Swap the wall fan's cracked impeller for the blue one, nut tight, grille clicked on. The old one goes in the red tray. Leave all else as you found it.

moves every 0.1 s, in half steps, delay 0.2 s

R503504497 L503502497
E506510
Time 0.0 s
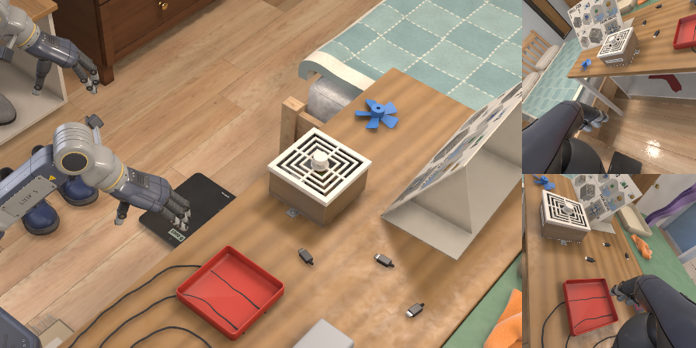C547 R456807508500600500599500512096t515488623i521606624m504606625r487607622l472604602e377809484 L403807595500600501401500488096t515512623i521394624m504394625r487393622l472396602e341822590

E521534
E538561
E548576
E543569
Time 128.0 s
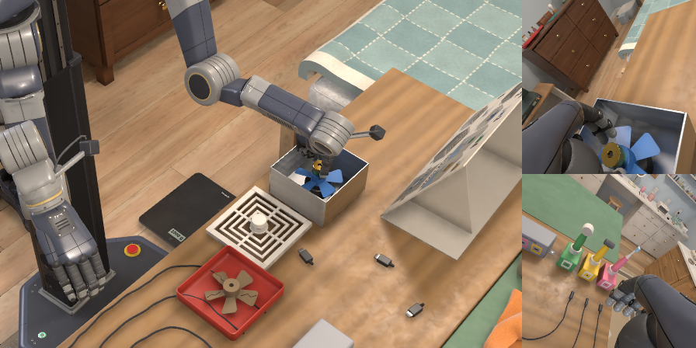C547 R433790463500600500561500421062t514508625i521585625m504586625r488586622l472588609e402806515 L540844579500600500521500402039t515480624i524426625m507427625r490460566l479461559e477798591

L498500499500412500500e560440462
L497500497500442500500
L495500497500480500500
hold
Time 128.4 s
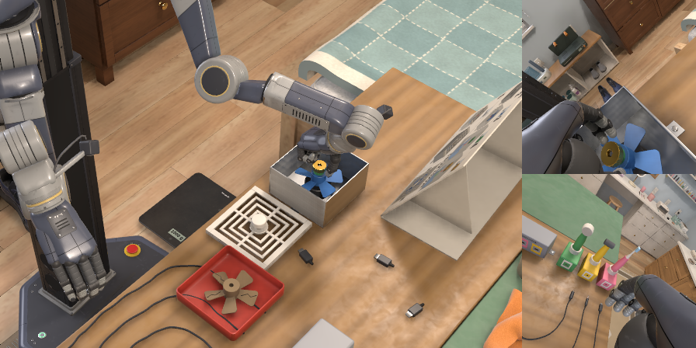C547 R433790463500600500562500421062t514508625i521585625m504586625r488586622l472588609e401806515 L540844579500600500570500429039t515480624i524426625m507427625r490460566l479461559e482787578

L496500499500500500500
L498500501
Lt500496500i500505500m500504500
Lt500495500m500505500e519494507
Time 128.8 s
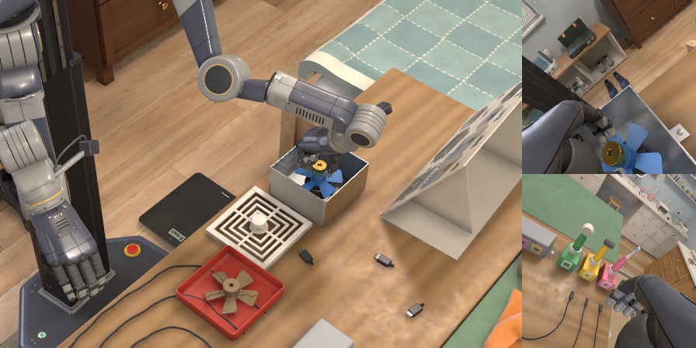C547 R433789463500600500562500421062t514508625i521585625m504586625r488586622l472588609e401806515 L539844579500600500573500431039t515480624i524426625m507427625r490460566l479461559e483786578

Lt500495500i500506500m500505500
Lt500496500i500506500m500505500e518492505
L496500499500502500500t500496500i500506500m500505500
Lt500501500i500506500m499500500
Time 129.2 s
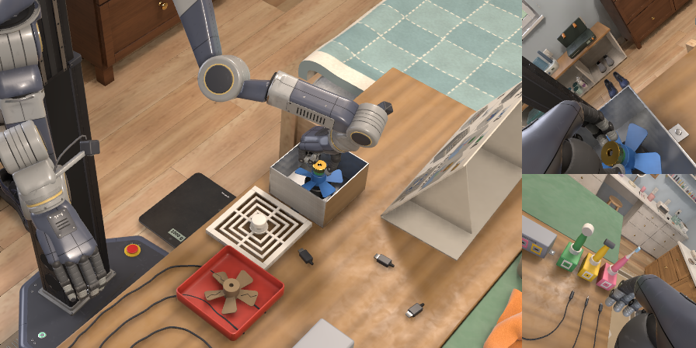C547 R433790463500600500562500421062t514508625i521585625m504586625r488586622l472588609e402806515 L540844579500600500573500431028t515475624i524432626m507432625r490460566l479461559e483785577

Lt500497499i500502499m499502499
L498502499500502500500t501488497i499505498m500505498r500499498l500499499
L498502499500506500500t501483495i498507497m500508497r500500497l501500497
L498500499499528498500t501485496m500507498r500500497l501500497
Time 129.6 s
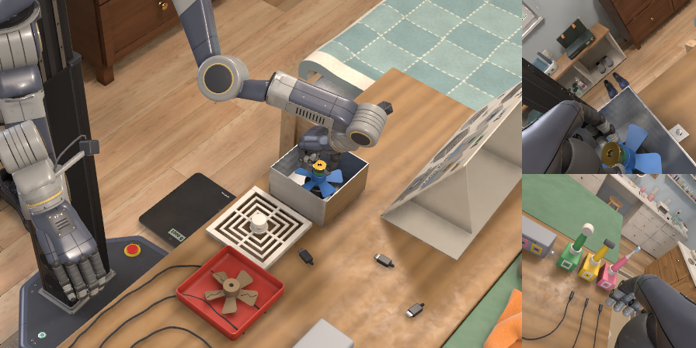C547 R433790463500600500562500421062t514508625i521585625m504586625r488586622l472588609e402806515 L540844579500600500572500431025t515474624i524436626m506434625r490460566l479461559e483785576

L496500499501554498500i499507498r500500497l501499497
L496500499502580499500r500500497l501500498
L496500499500598500500t501485496r500500497l500500498e447550539
L498500501500604500500r500500497l500500498
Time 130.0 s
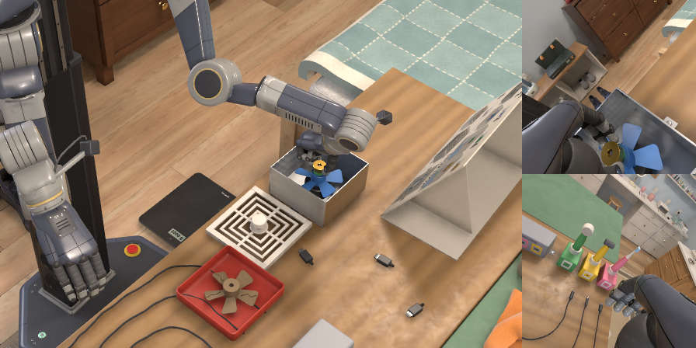C547 R433790463500600500562500421062t514508625i521585625m504586625r488586622l472588609e401806515 L540844579500600500548500413022t516473624i524436625m506435625r490460562l479460556e479788577

L498500501500606500500t500482495i499509498m500507497l500500498
L496502501502608499500t500480494m500508497r500499497l500499498
L498502501502608499500t500479493i498510497
L498500501500606500500m500508497l500499499
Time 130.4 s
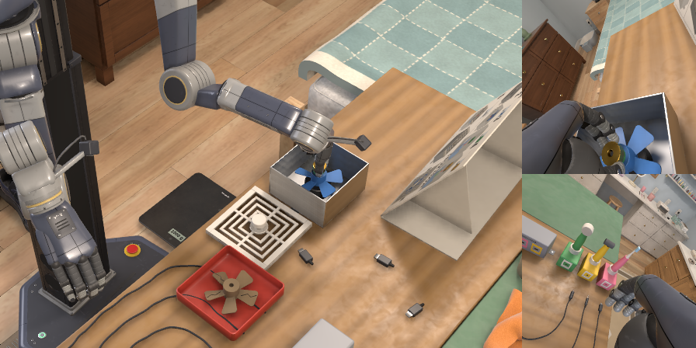C547 R433790463500600500561500421062t514508625i521585625m504586625r488586622l472588609e401806515 L540844578500600500471500404022t516473624i524437625m506435625r490460559l479460553e464800588

L498500501500606500500i498509497r499499499l500499499
L496500501500608500500
L496500501500606500500
L498500501499596498500i498510497r500498499
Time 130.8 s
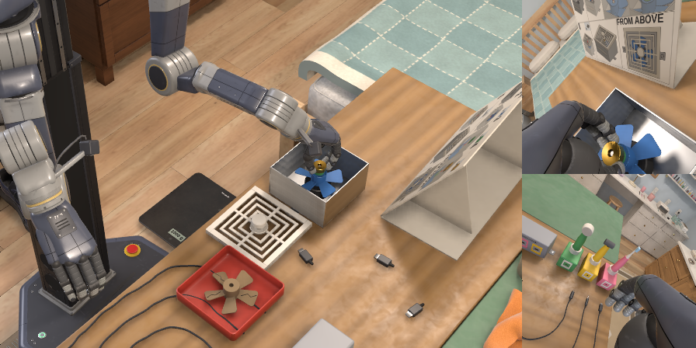C547 R433790463500600500562500421062t514508625i521585625m504586625r488586622l472588609e401806515 L540844578499600501410500456022t516472624i524436625m506435625r490459557l478459551e454808610

L499500502498588499500
L499500502498584501500
L499500502500582500500
L499500502498582501500
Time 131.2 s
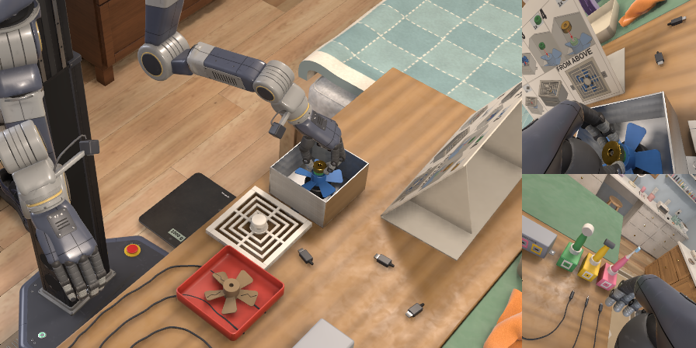C547 R433790463500600500562500421062t514508625i521585625m504586625r488586622l472588609e401806515 L539844578500600501404499527022t516472624i524436626m506435625r490457556l478459551e449809624

L499500502498584501500
L501500502498588501500t499481494
L500500500498592501500
L500500500498600501500
